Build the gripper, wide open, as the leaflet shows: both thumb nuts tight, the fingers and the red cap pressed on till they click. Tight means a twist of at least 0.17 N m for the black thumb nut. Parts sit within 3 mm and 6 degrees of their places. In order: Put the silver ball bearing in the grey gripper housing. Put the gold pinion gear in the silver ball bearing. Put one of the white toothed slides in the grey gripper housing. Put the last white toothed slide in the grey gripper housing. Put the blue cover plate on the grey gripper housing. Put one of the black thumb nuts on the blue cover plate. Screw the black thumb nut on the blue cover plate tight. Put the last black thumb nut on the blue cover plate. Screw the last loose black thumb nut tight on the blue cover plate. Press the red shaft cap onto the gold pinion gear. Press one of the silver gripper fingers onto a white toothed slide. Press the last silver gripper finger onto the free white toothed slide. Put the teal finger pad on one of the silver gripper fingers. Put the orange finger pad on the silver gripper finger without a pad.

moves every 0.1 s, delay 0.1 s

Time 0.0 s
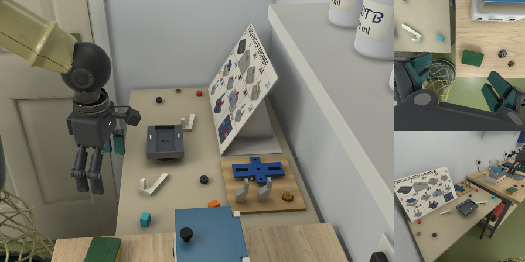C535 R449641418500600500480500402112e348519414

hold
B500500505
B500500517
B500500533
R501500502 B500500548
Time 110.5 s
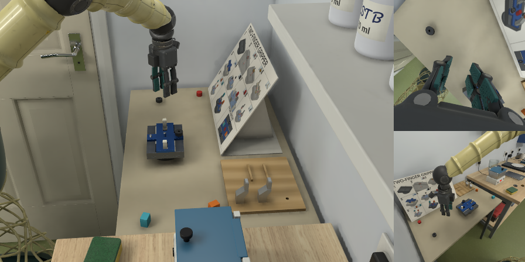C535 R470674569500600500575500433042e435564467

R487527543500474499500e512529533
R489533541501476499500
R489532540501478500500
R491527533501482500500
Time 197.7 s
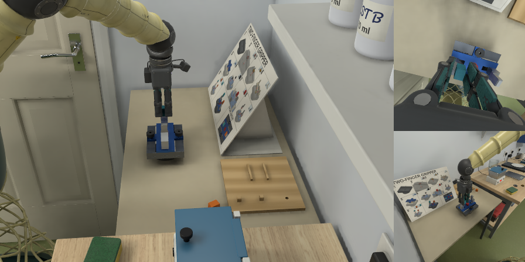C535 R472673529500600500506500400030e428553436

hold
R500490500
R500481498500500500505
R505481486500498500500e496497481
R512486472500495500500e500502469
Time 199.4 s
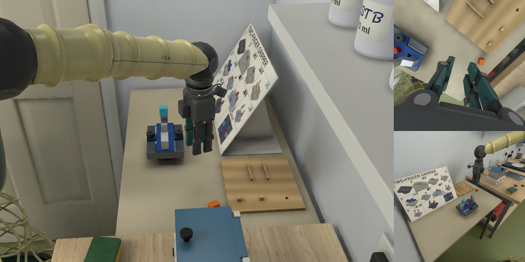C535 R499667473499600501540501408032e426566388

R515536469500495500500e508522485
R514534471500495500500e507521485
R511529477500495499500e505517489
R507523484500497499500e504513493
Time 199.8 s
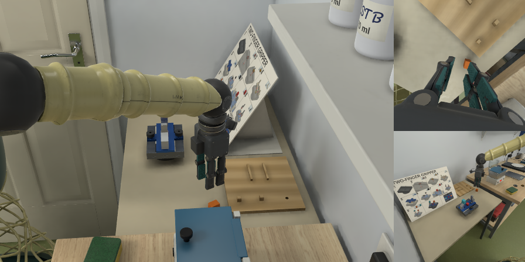C535 R507685457499600500548501412032e430578379

R503515492e504508497
R500511498e503504500
Re502502501
R500501501
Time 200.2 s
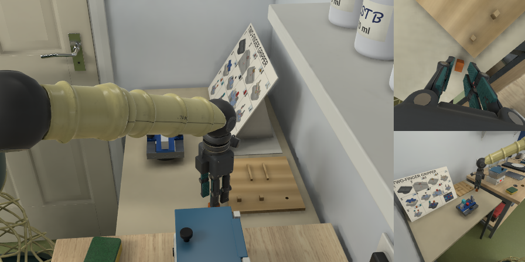C535 R508691454500600500550501413032e431581378

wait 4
R499499501
hold
hold
hold
R499508501499499500500
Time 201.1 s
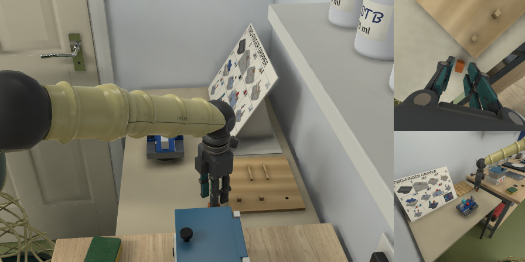C535 R508691454500600500550500413032e431581378

R499517501
R499520501500499500500
R499517500
R499509500
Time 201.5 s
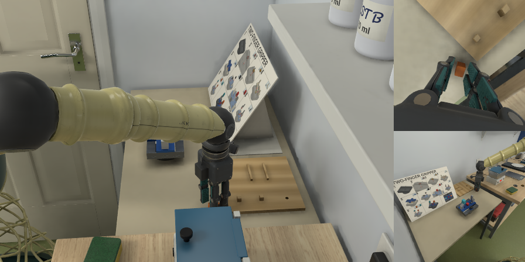C535 R508698454500600500551500414032e434583380

hold
hold
R500499500500500500468
hold
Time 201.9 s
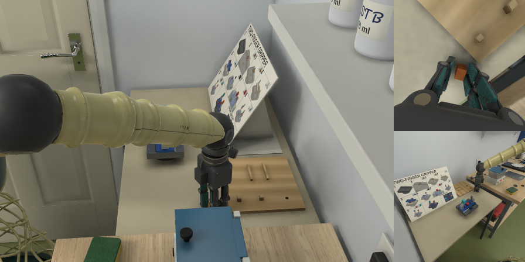C535 R508700454500600500551500414032e434583380

hold
hold
hold
hold
R499496500e499501497
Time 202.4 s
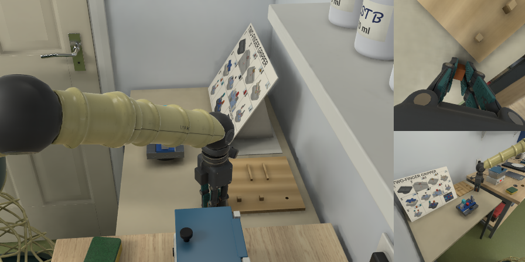C535 R508700454500600500551500414018e434583380

R497491501e496498496
R492486505500502500500e494492499
R485483510500504500500e492488500
R475478516500505500500e489482501
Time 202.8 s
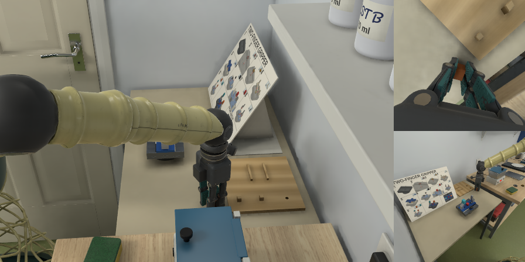C535 R505695456500600500549500413018e431580379

R467474519500507500500e486477502
R465471521500508501500e485475504
R467471524500508501500e486476507
R470472528500508501500e488477512
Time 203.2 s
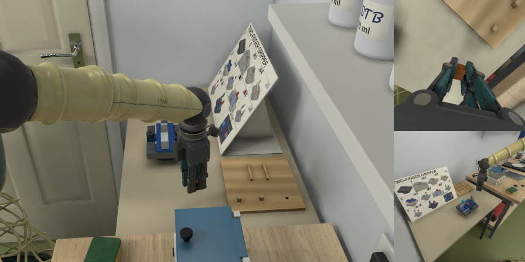C535 R491684464501600500540500408018e424569381

R473472531500509501500e490477517
R476473535500510501500e493478522
R478475538500510501500e495478526
R483478542500509501500e498480530
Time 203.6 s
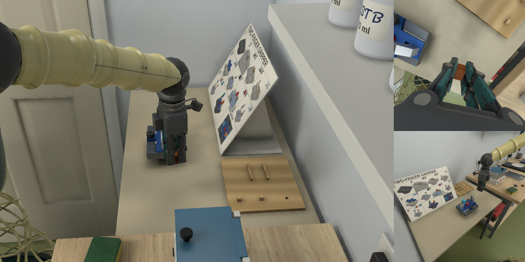C535 R480672478500600500526500403018e421559390

R487480544500509500500e500483534
R491483546501509500500e502485537
R495486544501509500500e503488537
R496491537500507500500e504492531
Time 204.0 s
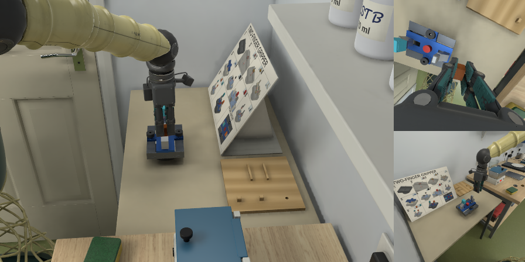C535 R475664495500600500514500401018e421553403

R497497527500505500500
R498503514501503500500
R499507504
R500505500
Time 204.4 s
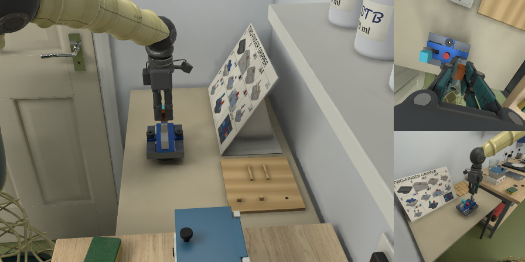C535 R474663508500600499505499400018e423551414

hold
hold
hold
R500502500
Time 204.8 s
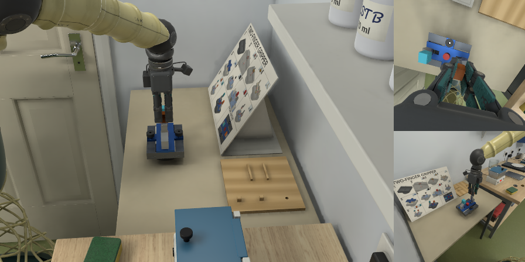C535 R474664508500600500505500400018e423551414

R500505500
R499505501
R499505501
R499505500
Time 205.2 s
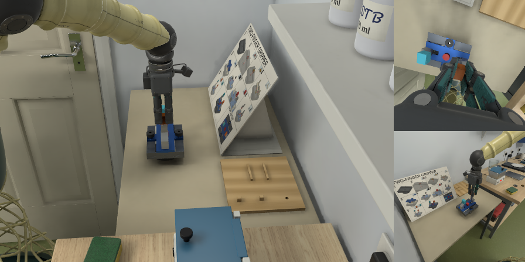C535 R474666508500600500506500400018e424551414

R500506500
R500506500
R500506501
hold
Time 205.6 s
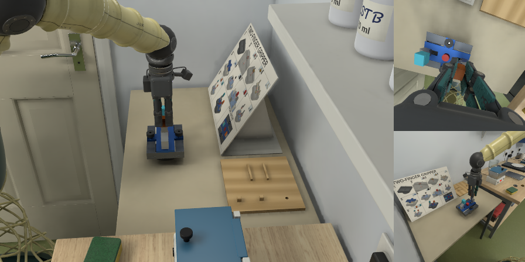C535 R474669508500600500506500400018e425552416

hold
hold
R499503499
R499506499
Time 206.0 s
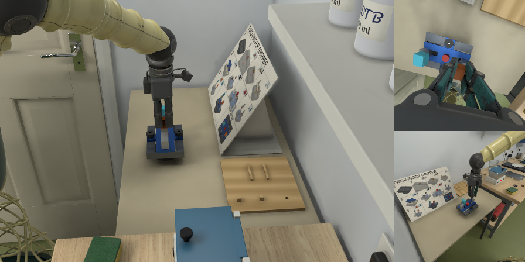C535 R474669508500600500506500400018e425552416

R500507500
R500506500e504505499
R500504500e503504498
R500502500
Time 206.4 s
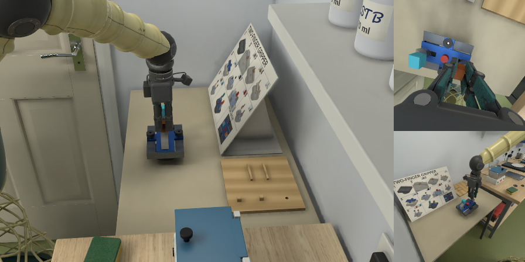C535 R474672508500600500506500400018e426553416

hold
hold
hold
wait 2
R500501501500500500514
